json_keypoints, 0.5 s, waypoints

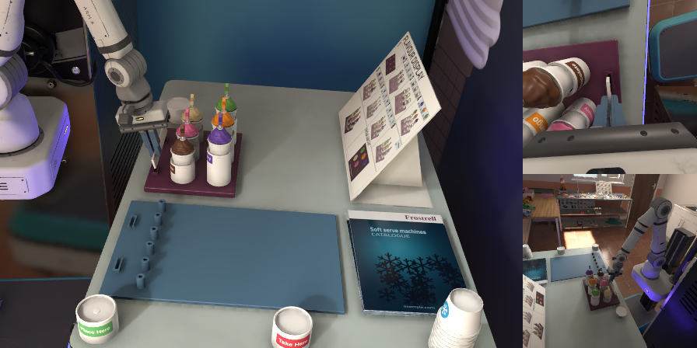R 408 -49 57, 24 2 -97, -96 15 -23, 4. Camera 495 -1275 853, 11 81 -57, 99 -10 6
{"arm": {"points": [379.8, -51.7, 173.3, 419.7, -51.0, 59.5, 396.9, -47.6, 54.0]}}

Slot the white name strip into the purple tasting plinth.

{"arm": {"points": [379.5, -51.6, 167.6, 419.4, -50.4, 54.0, 400.3, -47.7, 49.1]}}
